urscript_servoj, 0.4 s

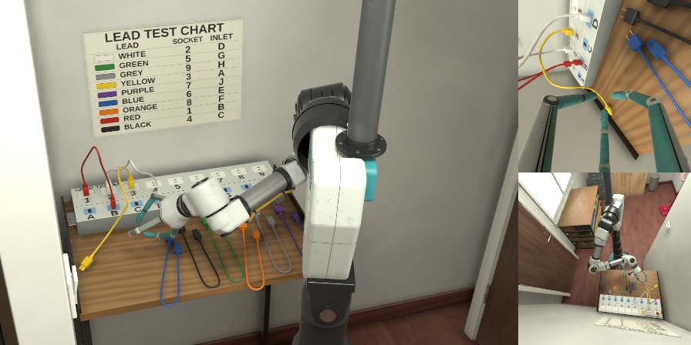R joints -16 52 -30 125 -17 -72 -56, 463 -397 929, 66 -36 -66, -17 79 -59, 35, tips 0 -24 199, 20 12 200, -21 12 200. Torso joints 518. Base. Camera 118 1087 2116, 2 -83 -56, -100 -5 3
servoj([-0.2746, 0.9111, -0.5185, 2.1764, -0.3003, -1.2526, -0.9713])
rq_move(205)
set_thumb([0.000, -0.024, 0.199])
set_index([0.020, 0.012, 0.200])
set_middle([-0.021, 0.012, 0.200])
set_torso([0.518])
set_base([0.000, 0.000, 0.0000])

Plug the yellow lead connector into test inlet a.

servoj([-0.3640, 0.6411, -0.2494, 2.2111, -0.1984, -1.1416, -0.5293])
rq_move(204)
set_index([0.021, 0.012, 0.200])
